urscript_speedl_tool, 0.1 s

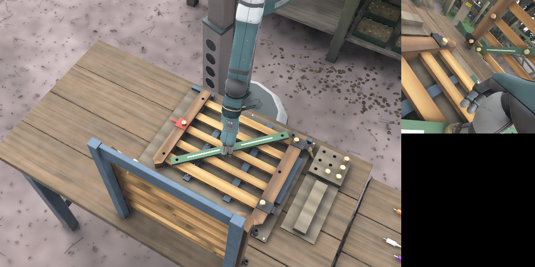R 95 1316 757, 0 100 0, -28 0 -96, 27, tips 15 25 125, 24 68 125, 6 68 125. Base. Camera 1397, 0 85 53, 100 0 0

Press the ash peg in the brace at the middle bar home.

speedl(in_tool([0.000, -0.001, 0.048, 0.00, 0.00, 0.00]), a=5)
rq_move(183)
set_thumb([0.000, 0.000, 0.000])
set_index([0.000, 0.000, 0.000])
set_middle([0.000, 0.000, 0.000])
set_base([0.000, 0.000, 0.00])
